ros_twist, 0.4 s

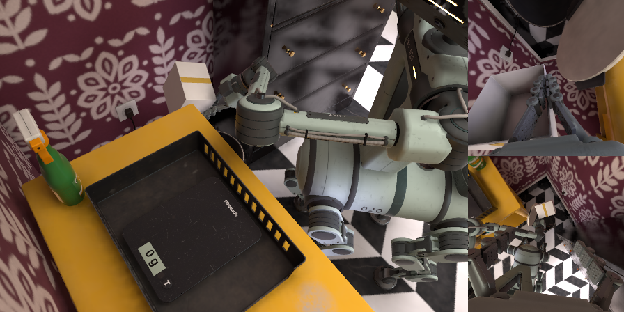R 480 -125 1165, 33 8 -94, 2 -100 -8, 116. L 603 -49 624, 69 15 -71, -43 87 -23, 2. Camera 426 675 1466, 6 -57 -82, -99 -16 4

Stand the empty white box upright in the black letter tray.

right_twist: {linear: {x: 0.000, y: 0.000, z: 0.000}, angular: {x: 0.00, y: 0.00, z: 0.00}}
right_gripper: {position: 0.116}
left_twist: {linear: {x: 0.015, y: 0.037, z: 0.230}, angular: {x: -0.65, y: 0.14, z: 0.15}}
left_gripper: {position: 0.000}
